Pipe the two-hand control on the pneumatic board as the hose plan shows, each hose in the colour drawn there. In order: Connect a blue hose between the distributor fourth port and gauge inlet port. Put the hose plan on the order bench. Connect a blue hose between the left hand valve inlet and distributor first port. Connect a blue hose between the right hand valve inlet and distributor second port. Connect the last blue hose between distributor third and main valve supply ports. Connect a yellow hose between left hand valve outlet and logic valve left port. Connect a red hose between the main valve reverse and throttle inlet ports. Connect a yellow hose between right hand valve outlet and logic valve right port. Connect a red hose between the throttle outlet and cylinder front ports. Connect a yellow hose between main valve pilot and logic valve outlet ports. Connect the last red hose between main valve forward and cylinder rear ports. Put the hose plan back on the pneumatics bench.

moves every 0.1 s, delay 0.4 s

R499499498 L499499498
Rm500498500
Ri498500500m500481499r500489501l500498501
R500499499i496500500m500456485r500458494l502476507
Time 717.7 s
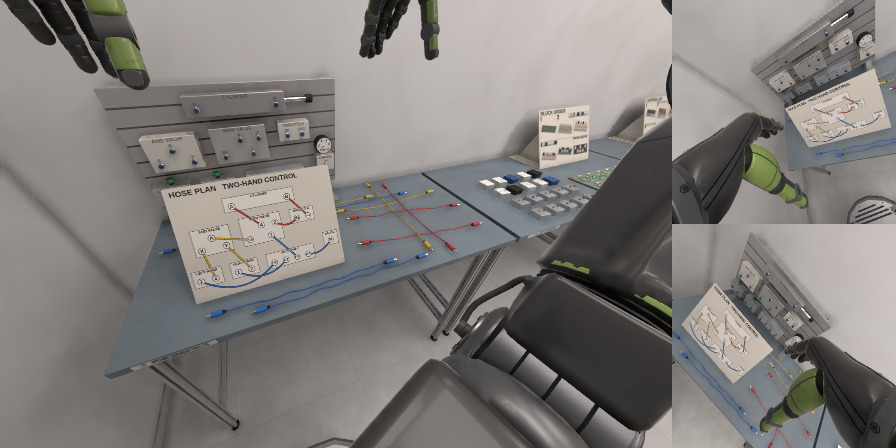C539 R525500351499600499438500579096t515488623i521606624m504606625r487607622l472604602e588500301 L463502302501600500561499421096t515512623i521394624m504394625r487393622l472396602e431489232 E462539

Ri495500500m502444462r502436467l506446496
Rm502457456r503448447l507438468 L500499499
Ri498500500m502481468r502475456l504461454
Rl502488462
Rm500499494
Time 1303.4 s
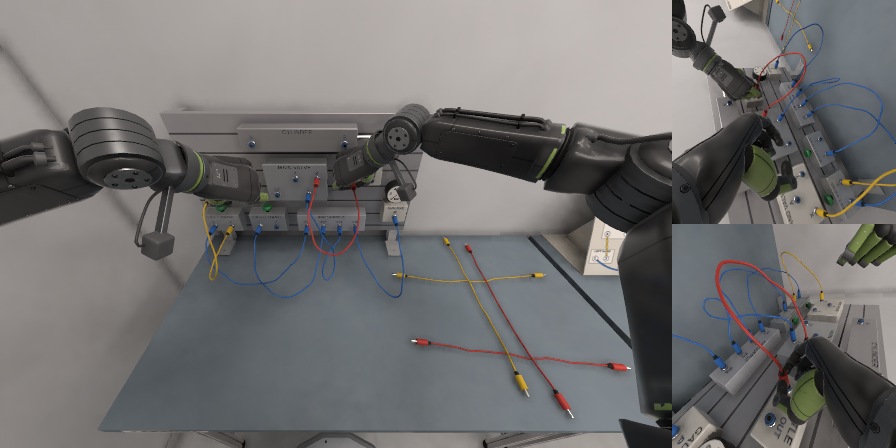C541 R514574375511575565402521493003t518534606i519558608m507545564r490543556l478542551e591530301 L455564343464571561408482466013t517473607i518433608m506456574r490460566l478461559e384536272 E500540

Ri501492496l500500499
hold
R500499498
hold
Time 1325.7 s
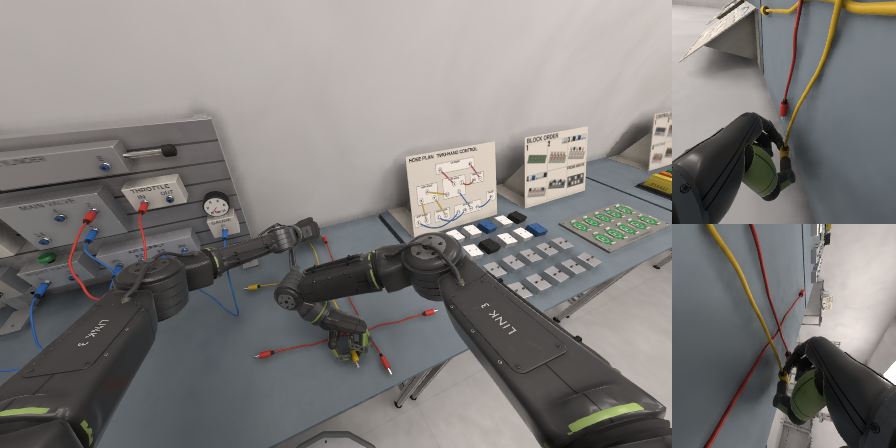C541 R515643297523572434595500533003t518534606i518558608m507545564r490542557l478541551e545572308 L475642403469565569409499460003t518467606i519442608m506455564r489458558l479459552e427581303 E500540

R512466505500484500500 L502473492
R512470507500483500500 L503473492
R512476508499483499500e504474499 L503475491499500500500
R512477509500483500500 L502474490499500499500
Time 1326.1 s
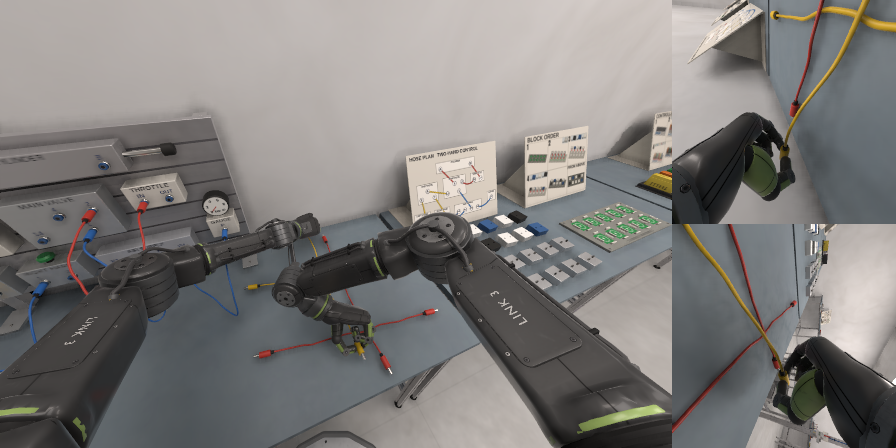C541 R519634299532572438589500545003t518534606i518558608m507545564r490542557l478541551e546561310 L476635401469565569409499460003t518467606i519442608m506455564r489458558l479459552e423578302 E500540

R511478509500483500500 L501477487e490486498
R511477510500484500500 L501475486
R511479510500484499500r500501499 L501477485499500500500
R512479509500483500500e509474495 L501479484
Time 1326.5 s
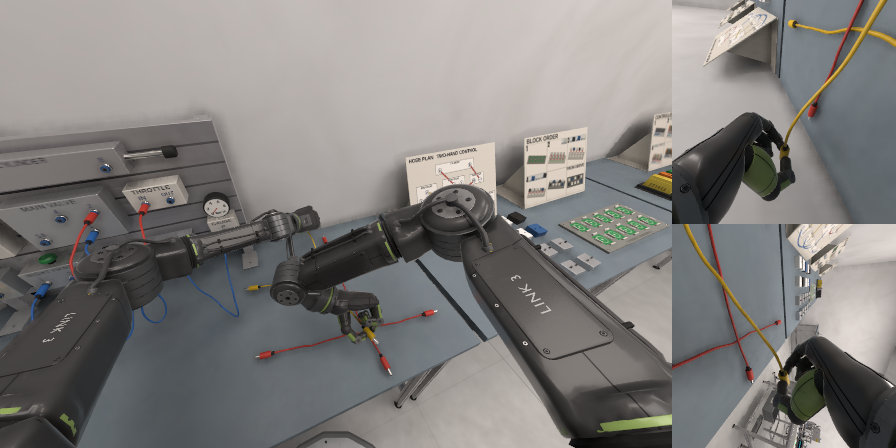C541 R524622303546571447575500566003t518534606i518558608m507545564r490542557l478541551e548548310 L476625398469566568409499460003t518467606i519442608m506455564r489458558l479459552e418572302 E500540

R512477509501483500500e508466491 L500476484
R512477509501483500500e507463489 L500476483
R512477508500483500500e508464487 L500476483499501500500
R511477509500484500500 L500476485
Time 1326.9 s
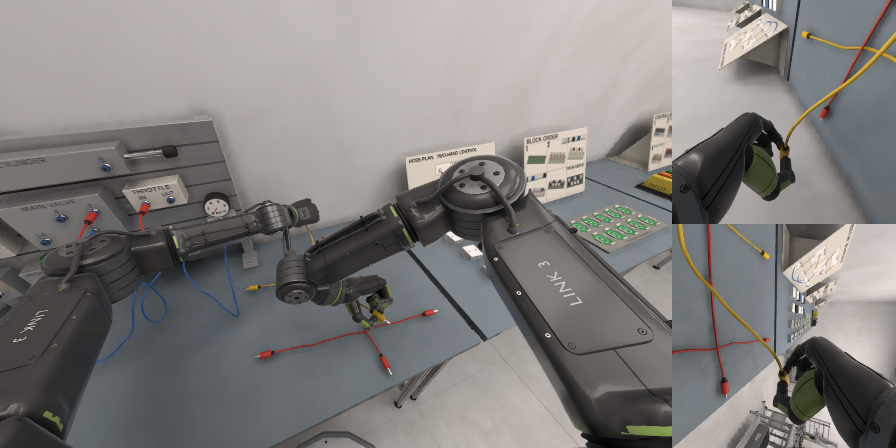C541 R529614308557571460557500582003t518534606i518558608m507545564r490542557l478541551e551539309 L476616393470567568409500460003t518467606i519442608m506455564r489458558l479459552e413567301 E500540

R512479509500484500500 L500479485499500500500
R512478509500483500500 L500477486
R511478508500483500500i501495497 L500476485499500500500t499498499m500500499r500500499
R507480506500483500500 L500476484
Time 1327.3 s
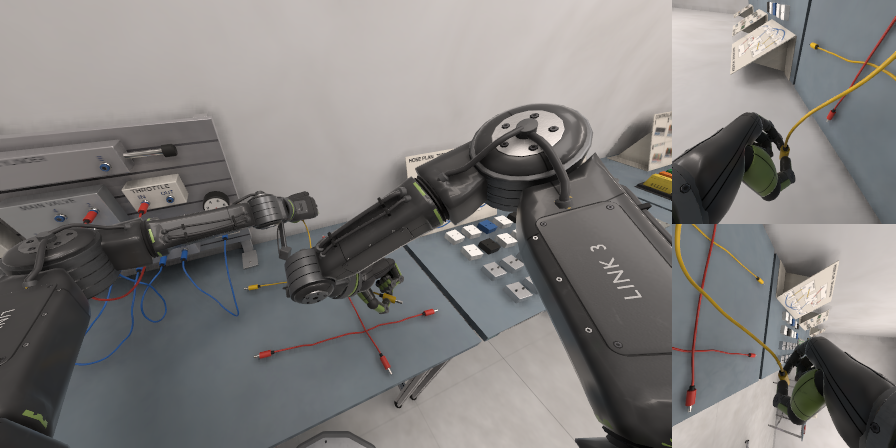C541 R533605312565572474537500593003t518534606i518558608m507545564r490543556l478542551e555523305 L476607387470567568408500460003t518467606i519442608m506455564r489458558l479459552e408561299 E500540

R503483503500484500500t499503498e516484489 L500477484499501500500e493485495
R500485502499484500500 L499479483
R499485502499484499500 L498481481499500501500
R499485501499483499500 L499483479498500502500
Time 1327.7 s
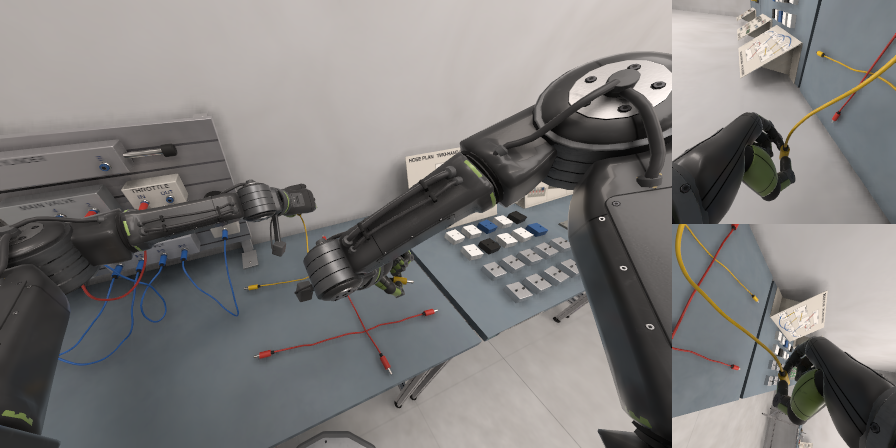C541 R538594318570571493510500600003t518534606i518558608m507545564r490543556l478542551e564514300 L476596380471568567408499460003t518467606i519442608m506455564r489458557l479459552e404556297 E500540

R499484501499483500500 L499484477498500503500
R499484501499483500500 L499485476498500503500
R500485502499484500500e526498490 L498486476498500503500
R500485502499484500500 L499486477498500503500
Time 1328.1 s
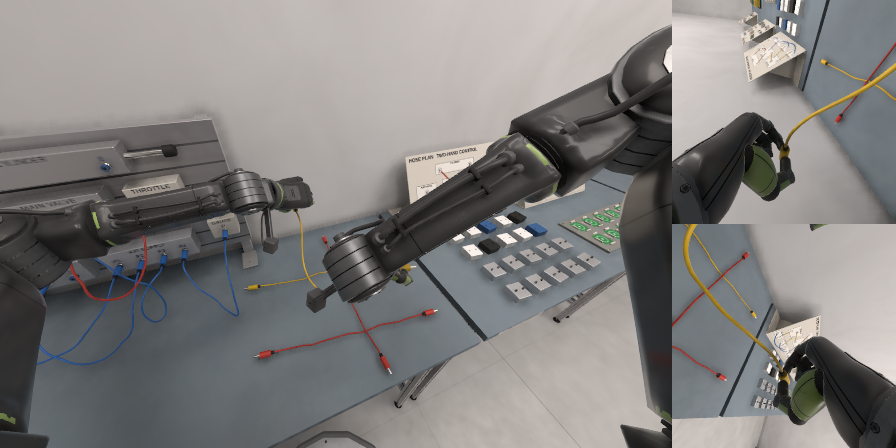C541 R539589320570571507489501599003t517534606i518558608m507545564r490543556l478542551e571508296 L475589374471569567408499461003t517467606i519442608m506455564r490458557l479459552e401551294 E500540

R500484502499483500500 L499486477498500503500
R499484502499483499500 L498486477498500503500l500499499
R499484502500484499500 L498486477498500503500e497487494
R500484502500484500500t500502499 L498486476498500503500
